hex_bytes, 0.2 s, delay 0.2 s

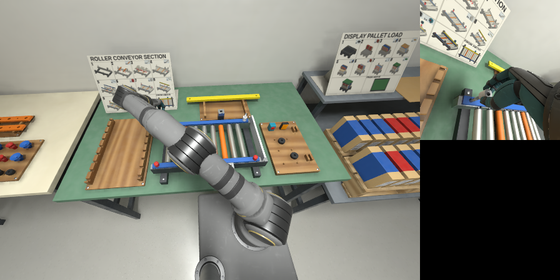R -234 513 492, 0 100 2, 43 -1 90, 12, tips 12 27 104, 20 51 105, 5 52 105. Base. Camera 1465, 0 82 57, 100 0 0

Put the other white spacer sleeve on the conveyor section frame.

7FF7F98A7800800800FE4800800800800800800800800800800800800
